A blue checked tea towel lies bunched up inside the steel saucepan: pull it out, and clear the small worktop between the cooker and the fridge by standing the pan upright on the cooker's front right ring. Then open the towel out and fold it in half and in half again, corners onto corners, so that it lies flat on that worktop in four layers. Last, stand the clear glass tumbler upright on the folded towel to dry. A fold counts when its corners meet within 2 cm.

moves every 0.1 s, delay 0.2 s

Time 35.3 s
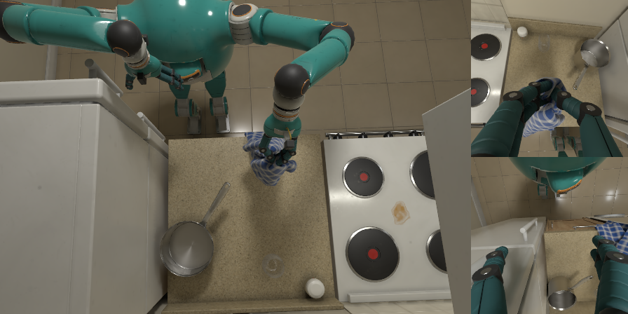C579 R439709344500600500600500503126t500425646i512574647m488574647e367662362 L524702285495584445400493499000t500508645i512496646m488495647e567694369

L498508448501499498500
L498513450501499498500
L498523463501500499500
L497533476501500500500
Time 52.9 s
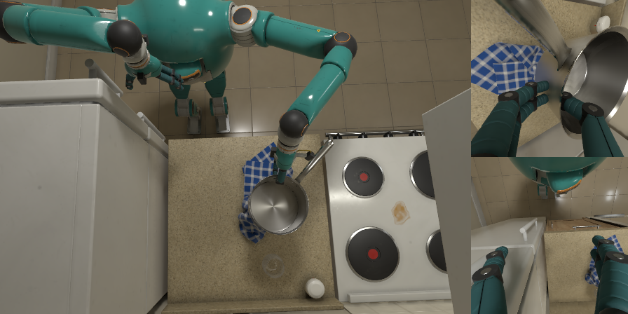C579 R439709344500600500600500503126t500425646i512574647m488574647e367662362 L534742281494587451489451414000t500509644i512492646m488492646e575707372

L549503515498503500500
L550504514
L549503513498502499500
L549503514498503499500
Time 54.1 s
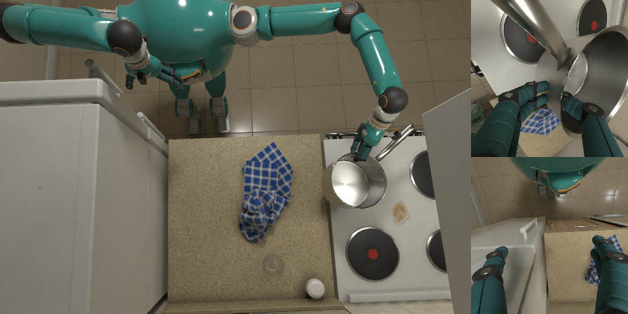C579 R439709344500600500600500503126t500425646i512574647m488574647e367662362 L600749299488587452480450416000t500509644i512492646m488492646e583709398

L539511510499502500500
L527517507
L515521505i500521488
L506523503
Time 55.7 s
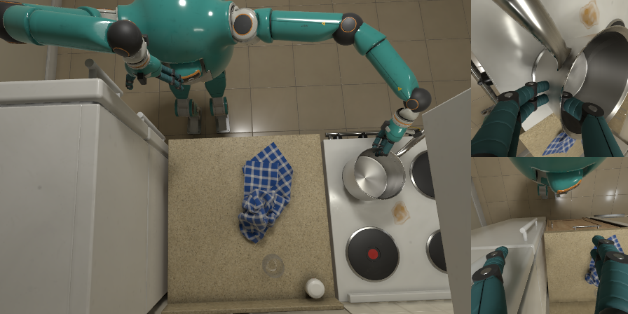C579 R439709344500600500600500503126t500425646i512574647m488574647e367662362 L624767306486587452476450417000t500509644i512492645m488492646e583714392

L500502501
L499502501
L500498501
hold
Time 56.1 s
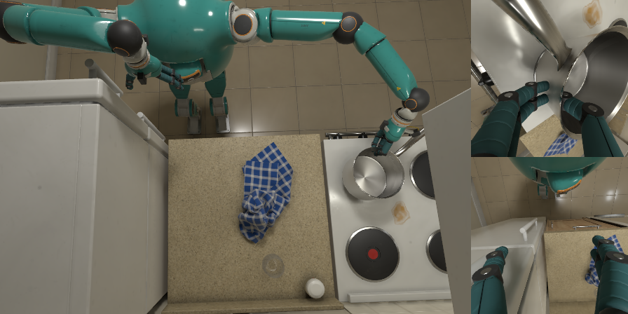C579 R439709344500600500600500503126t500425646i512574647m488574647e367662362 L624769307486587452476450417000t500509644i512493645m488493646e584714393

L500498499
hold
hold
hold
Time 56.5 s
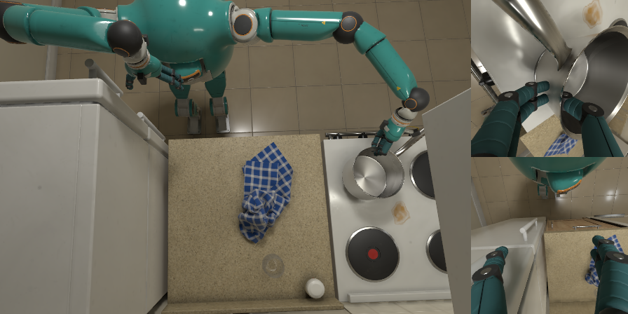C579 R439709344500600500600500503126t500425646i512574647m488574647e367662362 L624769307486587452476450417000t500509644i512493645m488493646e584714393

R501499501t500501500i500499500m500499500 Lt500477487i500519490m500519491
R509498503500497500500t500509500i500491500m500491500 L499500500500500500500t500488495i500510496m500509496
R519497506501494501500t500512500i500488500m500488500 L500501500t500501500i500500501m500499500
R532495510501491501500t500511499i500489499m500489499 Lt500501500i500498500m500498500
R542493513502488501500t500508499i500490499m500490499 L501502501t500502500i500497500m500498500
R546492514502486501500t500506500i500489500m500489500 Lt500502499i500496500m500497500
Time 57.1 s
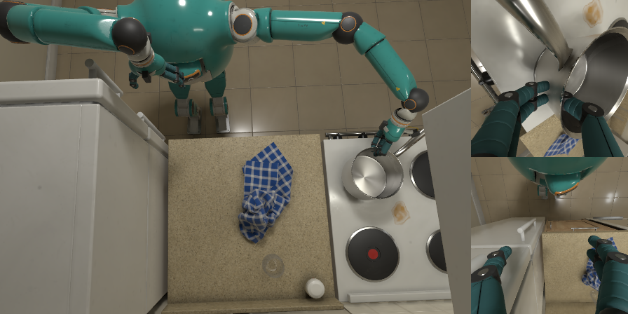C579 R443708346499600501600501507115t500433646i512565647m488565647e371661361 L623769307487587452476451416001t500511645i512493646m488492646e584715392

R548492514502485501500t500506500i500488500m500488500 Lt500508499i500490500m500490500
R549493514502485501500t500506500i500488500m500488500 L500501500t500518500i500483501m500482500
R549495512502485501500t500507500i500488500m500488500 L500498500i500485501m500485500
R548501507502485501500t500508500i500488500m500488500 L500487500t500509501
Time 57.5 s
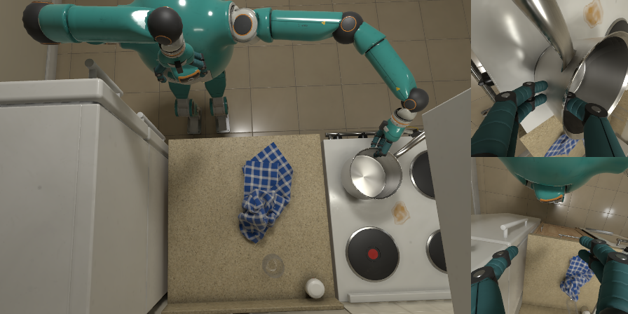C579 R462705351497600503596502528092t500442646i512552647m488552647e391660360 L624769307487587452476450417010t500515645i512488646m488487646e584715392

R546509501501487501500t500509500i500488500m500488500 L500474500t500502500i500495500
R542518492501496499500t500509500i500488500m500488500 L499465500
R538525485501505498500t500509500i500495500m500495500 L497463501501501500500t500499500
R532531478501508497500t500509500i500495500m500495500 L492469502502504498500
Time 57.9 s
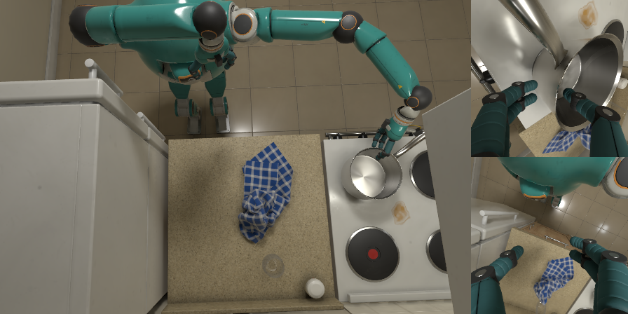C579 R483706355493600505588503548068t500452646i512537647m488537647e415665360 L624764307486587452476450417040t500530645i512473647m488473646e583714392

R527535475501508497500t500512500i500496500m500496500 L488478503503509495500
R524535474501508498500t500504500i500499500m500499500 L485486504505512492500
R523535473501507498500t500507499i500493499m500493499 L483491505506514491500
R522536472501507498500t500503500i500499500m500499500 L481495506506515491500
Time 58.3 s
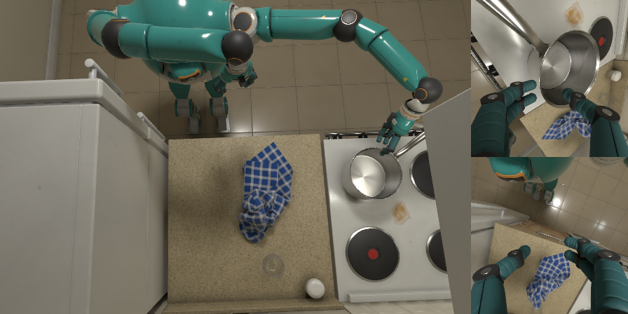C579 R498719346497600508592500540049t500463646i512530647m488530647e428675357 L620750308487588455469453417040t500529645i512472646m488472646e583711392

R521536471500507497500t500507499i500495499m500495499 L480496506506515491500
R518536470499505497500t500514497i500490498m500490498 L479496506506515492500
R515535468498502497500t500501500i500502500m500502500 L478496506506514492500
R511535467495496496500t500497501 L478498505506514491500
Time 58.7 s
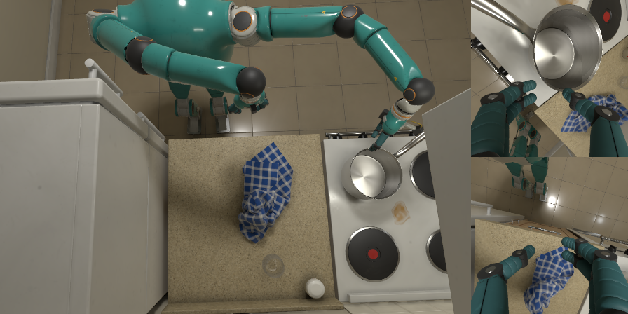C579 R508734334501599510596496529040t500470645i512526646m488526646e438688353 L612748311491594466445467423040t500529645i512472646m488472646e583710395

R508534466491490495500 L477499504506515491500
R504532464490487494500i500503501m500503501 L477500503506515493500
R502532462490486494500 L477502502506516495500
R501532461490486494500 L477503501505517496500
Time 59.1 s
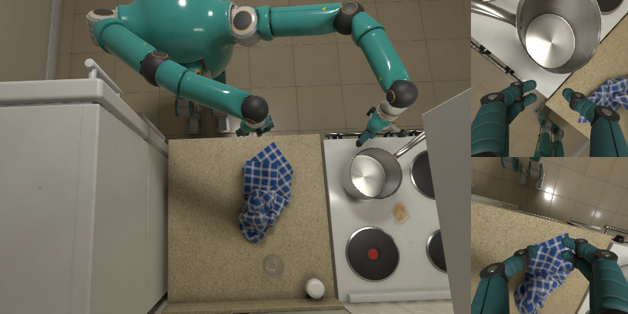C579 R513750319506600504593493535038t500472645i512527646m488527646e443700350 L603747313498597476426482435040t500529645i512472646m488472646e583709397

R501532462490486495500 L477504501504517498500
R500530465490487495500 L477505501504517499500
R500527469491489495500 L477506500505518499500
R500520476494492497500 L476506500505518499500
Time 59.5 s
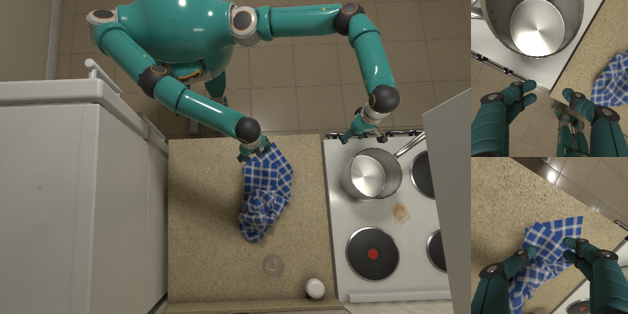C579 R514764302515599492583492555040t500471645i512528647m488528647e440708344 L593748314499599483411492455040t500529645i512472646m488472646e582708396

R500512484496495498500 L476507499504517499500
R501506493 L476507499504517499500
R500502498499499499500 L475507499505518499500
L475507499505518499500
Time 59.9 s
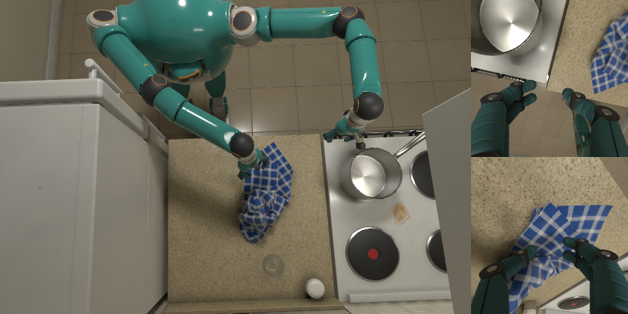C579 R514773291522596485575494566040t500471645i512528647m488528647e439714341 L582751314498600491402496480040t500529645i512472646m488472646e582709393

L476507498504517498500e497499490
L481506499503513499500
L486504499502509500500
L493502500501505500500
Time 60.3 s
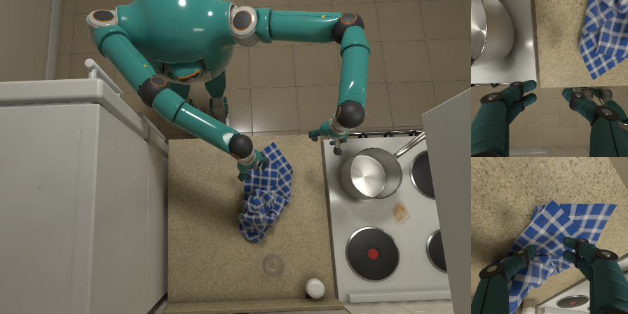C579 R514774291523596484574494567040t500471645i512528647m488528647e438714340 L571754314499600498400499507040t500529645i512472646m488472646e581710388

hold
R500500500
hold
hold
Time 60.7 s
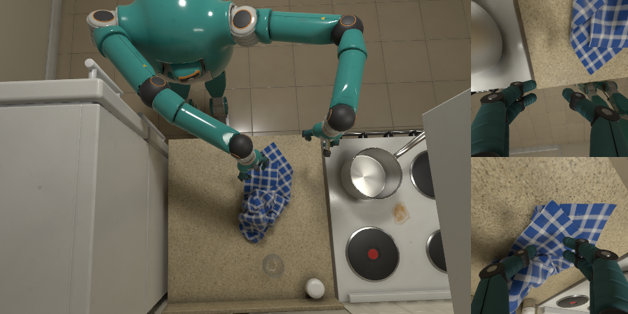C579 R514774291523596484574494567040t500471645i512528647m488528647e438714340 L568755314500600500401500516040t500529645i512472646m488472646e581710386

hold
hold
L501501501
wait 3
R500511501
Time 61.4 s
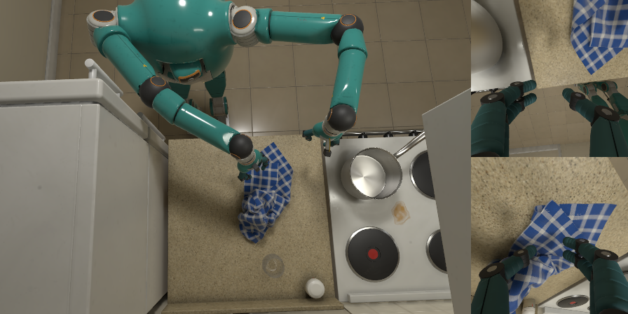C579 R514774291523596484574494567040t500471645i512528647m488528647e438714340 L568755314499600500401499515040t500529645i512472646m488472646e581710387

R501523502
R501526501
R500522501
R500513501
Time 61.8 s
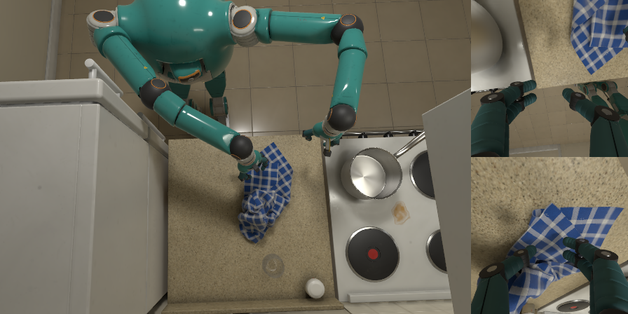C579 R515780291523596484574494567040t500471645i512528647m488528647e438716339 L568755314499600500401499515040t500529645i512472646m488472646e581710387

hold
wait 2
R500501500
R501502500
R501503500
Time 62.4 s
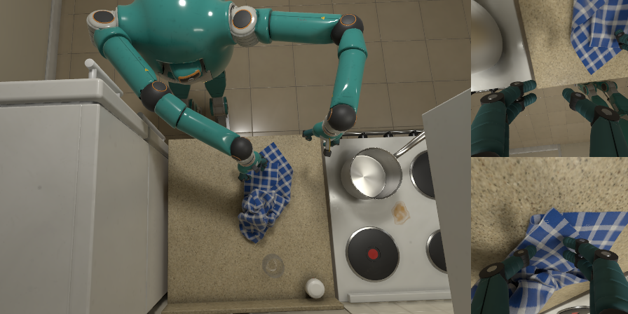C579 R515785291523596484574494567040t500471645i512528647m488528647e437719338 L568755314499600500401499515040t500529645i512472646m488472646e581710387

R501503499
R500503499
R500503500
R501503499
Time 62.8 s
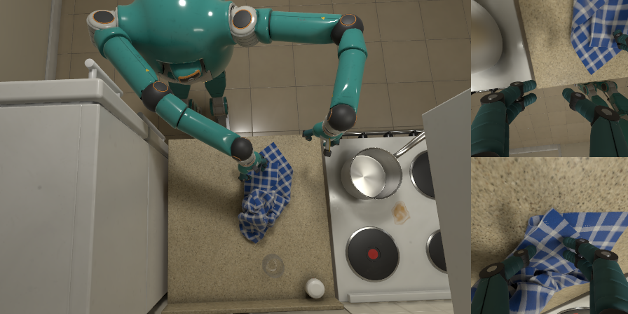C579 R515786291523596484574494567040t500471645i512528647m488528647e438720339 L568755314499600500401499515040t500529645i512472646m488472646e581710387

R501503499
R501503500
hold
hold
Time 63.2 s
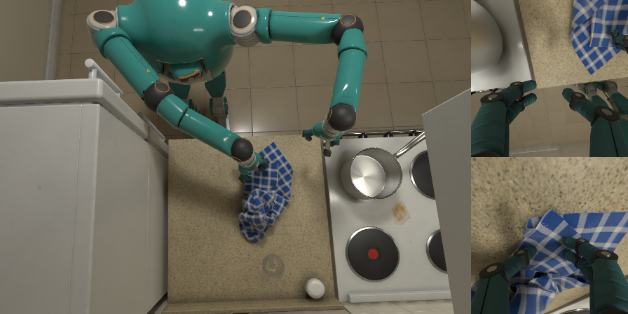C579 R515787291523596484574494567040t500471645i512528647m488528647e439721339 L568755314499600500401499515040t500529645i512472646m488472646e581710387

hold
hold
R500501500
R500502499
R500503499
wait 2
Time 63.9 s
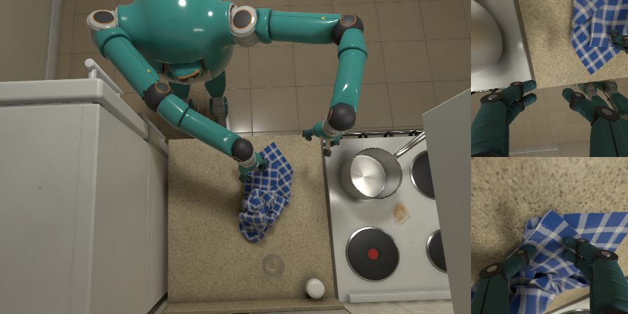C579 R515788291523596484574494567040t500471645i512528647m488528647e439722339 L568755314499600500401499515040t500529645i512472646m488472646e581710387

Rt500499501 L500500499
R501503500500500501500i500499500
Rt500498501
hold
hold
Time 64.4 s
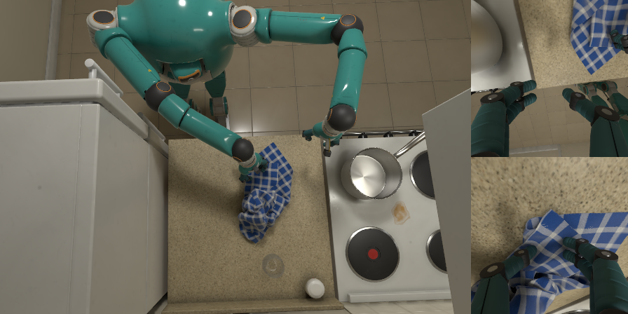C579 R515788291522596484574495567040t500472645i512528647m488528647e440722340 L568755314499600500401499515040t500529645i512472646m488472646e581710386

R500503500500500500500
hold
hold
hold
R500504499500501501500
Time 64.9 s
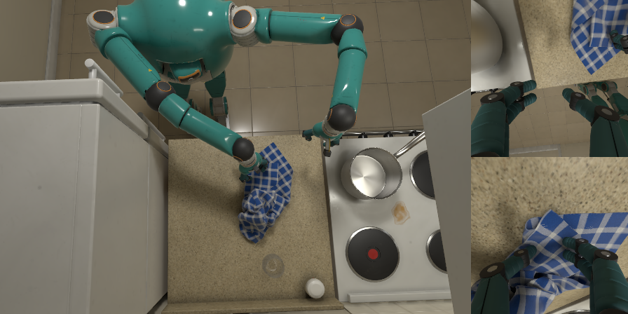C579 R515788291522596483574495567040t500471646i512528647m488528647e440722340 L568755314499600500401499515040t500529645i512472646m488472646e581710386

hold
R500503500
hold
hold
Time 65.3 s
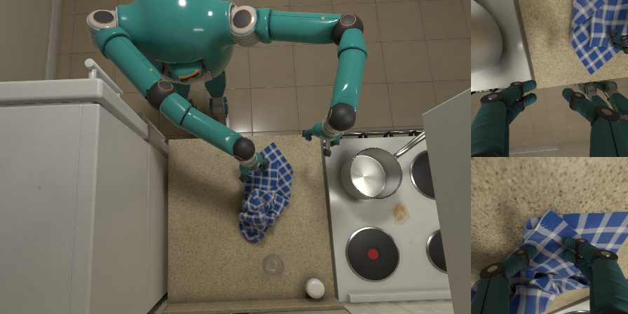C579 R515788291521596483575496566040t500471646i512528647m488528647e441723341 L568755314499600500401499515040t500529645i512472646m488472646e581710386

hold
Rt500505500i500495500m500494500
hold
Rt500505500i500495500m500494500
R500504500t500505500i500495500m500494500
Rt500505500i500495500m500494500
Rt500506500i500495500m500494500
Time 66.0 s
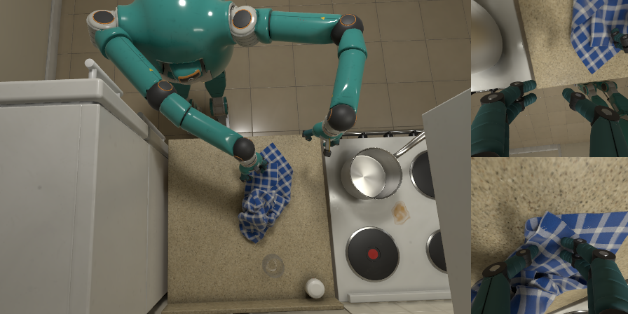C579 R515788291521596483575496566032t500475646i512525647m488523647e441722340 L568755314499600500401499515040t500529645i512472646m488472646e581710386

Rt500506500i500495500m500494500
Rt500506500i500495500m500494500
Rt500506500i500495500m500494500
Rt500506500i500495500m500494500
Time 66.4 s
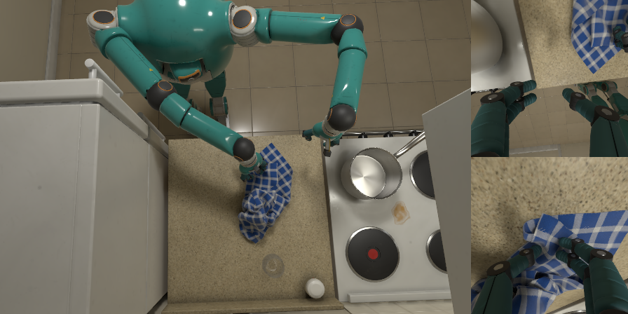C579 R515788291521596483575496566022t500480646i512522647m488516647e440723340 L568755314499600500401499515040t500529645i512472646m488472646e581710386

Rt500506500i500495500m500494500
Rt500507500i500499500m500494500
Rt500507500m500494500
Rt500507499m500494499
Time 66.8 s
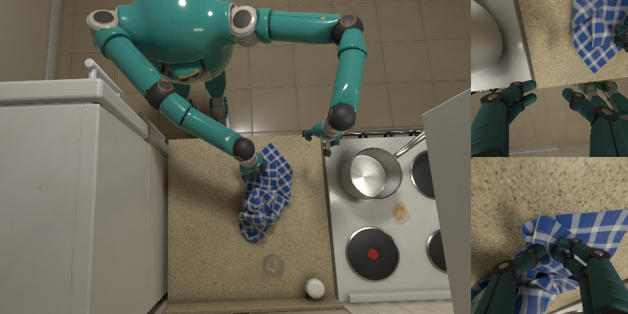C579 R516788291521596483575495566011t500486646i512519647m488509647e440723340 L568755314499600500401499515040t500529645i512472646m488472646e581710386

R500503500t500508499m500494499
Rt500508499i500499500
R500504500t500511495i500492498m500492496
Rt500522487i500483494m500482491
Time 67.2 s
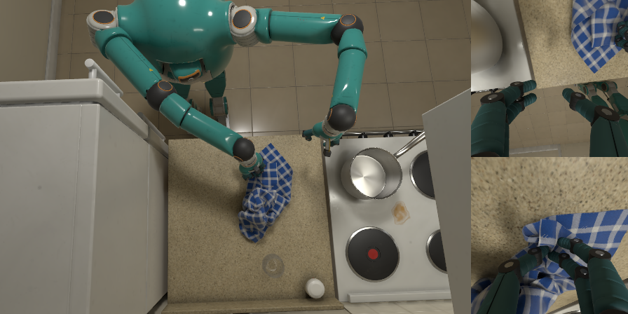C579 R515788291521596483575495566003t500492647i512520647m488504648e441723340 L568755314499600500401499515040t500529645i512472646m488472646e581710386

Rt500530479i500475490m500474485
Rt500528481
R500503500i500484493
R500503500t500526483
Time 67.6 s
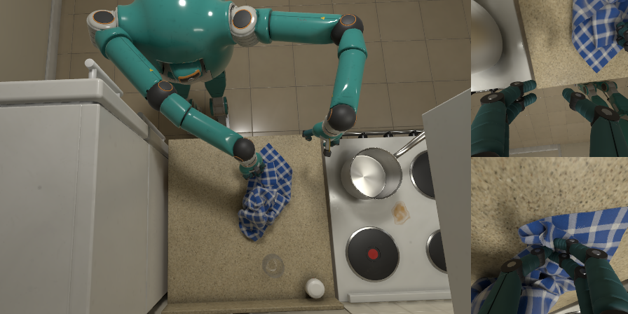C579 R516788291521596483575495566000t500497645i512512644m488504647e441723340 L568755314499600500401499515040t500529645i512472646m488472646e581710386

hold
hold
R500504500
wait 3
R496494503499500504500
R491482506498501508500
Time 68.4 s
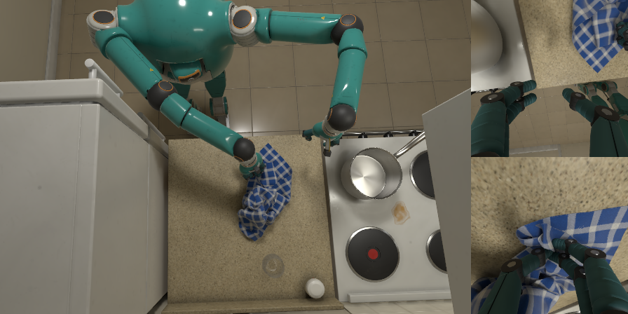C579 R516788291521596483575496566000t500497644i512511644m488504647e441723341 L568755314499600500401499515040t500529645i512472646m488472646e581710386

R487470508498501511500
R485464510498501513500
R487469508498502512500
R490479506499501509500i500485494
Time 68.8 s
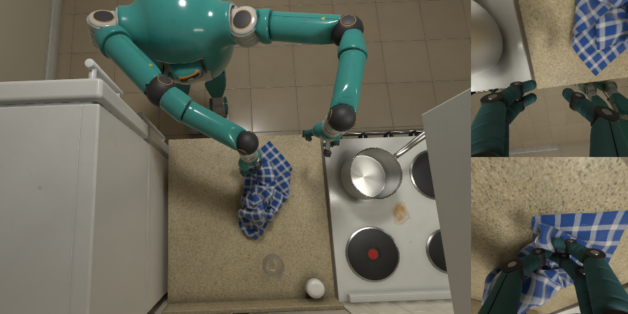C579 R511779293508598480575507565000t500498644i512510644m488504647e441717342 L568755314499600500401499515040t500529645i512472646m488472646e581710386

R495490504
R498496501500500501500
hold
hold
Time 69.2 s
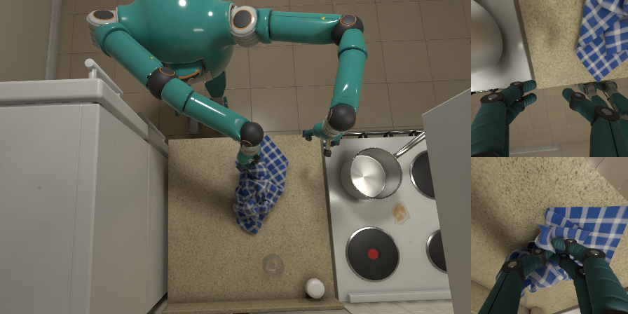C579 R507771296498598479575516564000t500498644i512510644m488504647e444712346 L568755314499600500401499515040t500529645i512472646m488472646e581710386

hold
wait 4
R494495495502500499500 L492506501t500503500i500498500m500497500
R487488490504500498500 L482511503500499500500
R481483485506500497500 L472516504501498500500i500498500
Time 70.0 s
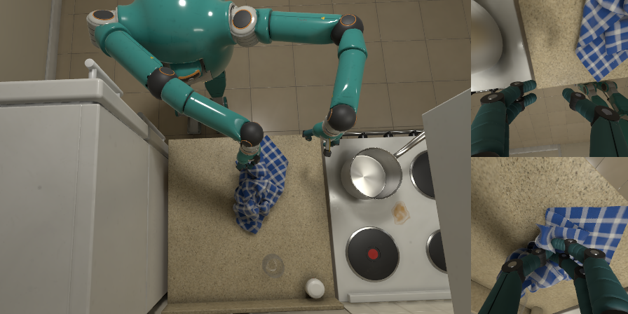C579 R507771296498598478575516564000t500498644i512510644m488504647e444712346 L568755314499600500401499515040t500529645i512472646m488472646e581710386

R478481484506500497500 L466520505500497500500
R480484486505500498500 L462523504500497500500
R487488491504500498500 L460522503500497500500
R493494495 L459520499
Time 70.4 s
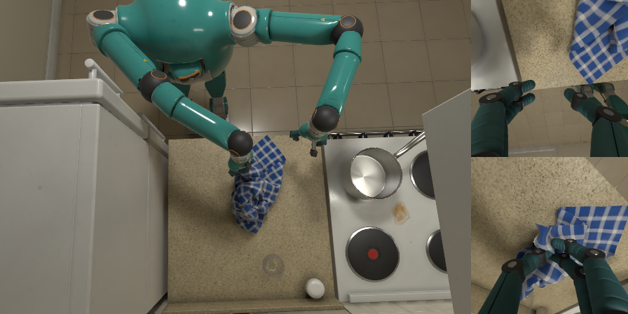C579 R500764290501599486575508565000t500498644i512510644m488504647e438709342 L557762315500600500401500513045t500532645i512470646m488470646e581710386

R498498498501500500500 L458517496
L460515495500499500500
L464514494
L472510495e491502479
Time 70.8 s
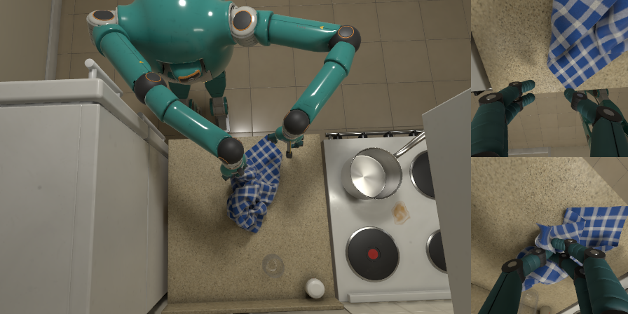C579 R496761287503599490576504565000t500498644i512510644m488504647e436709340 L538771315500600500401500510045t500532645i512470646m488469646e579713378

L481507497
L490503498
hold
R500500500
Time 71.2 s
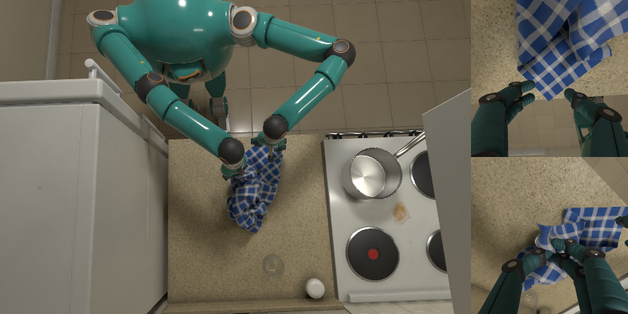C579 R496761287503599490575504565000t500498644i512510644m488504647e437709340 L526775313501600500400501509045t500532645i512470646m488469646e575715369

hold
L500502500
L500511500
L500521500
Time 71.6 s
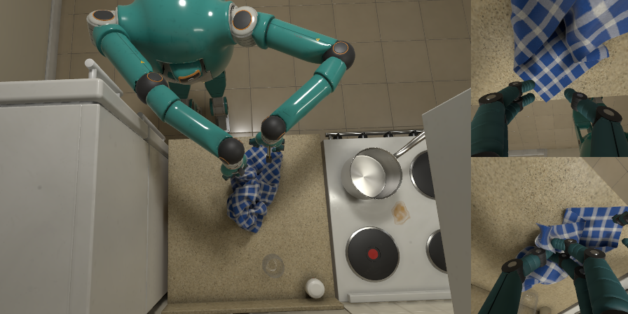C579 R496761288503599490576505565000t500498644i512510644m488504647e437709340 L525776313500600500400500509045t500532645i512470646m488469646e575715368

L499524500
L499521500
L500512500
L500504500
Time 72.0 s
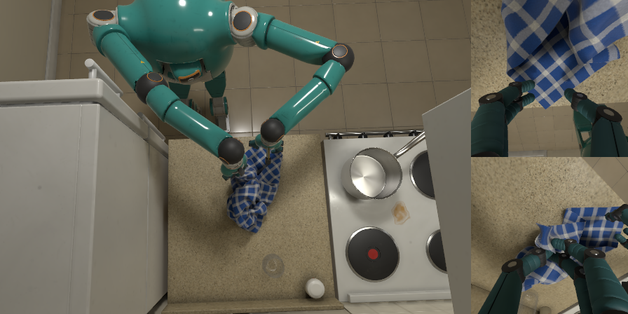C579 R496761287503599490576504565000t500498644i512510644m488504647e437709340 L525783313500600500400500509045t500532645i512470646m488469646e575717367

hold
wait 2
L500501500
L500503500
L500504500
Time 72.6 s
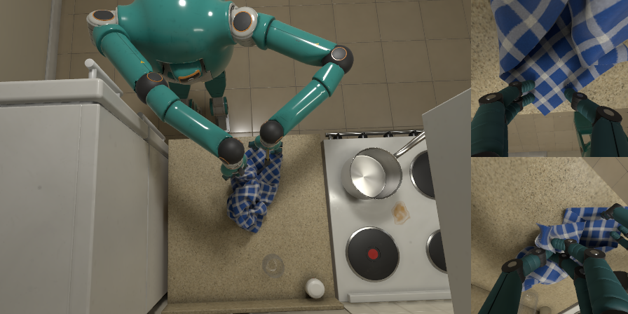C579 R496761288503599490576505565000t500498644i512510644m488504647e437709340 L525786313500600500400500509045t500532645i512470646m488469646e575719367

L500504500
L500504500
L500504501
L500504501
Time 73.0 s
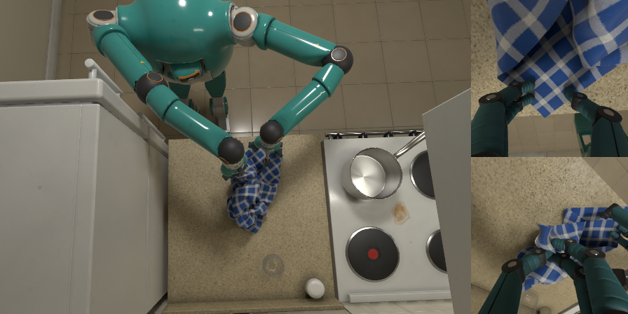C579 R496761288503599490576504565000t500498644i512510644m488504647e437709340 L525788313500600500400500509045t500532645i512470646m488469646e575719367

hold
L500504500
Lm500501501
hold
hold
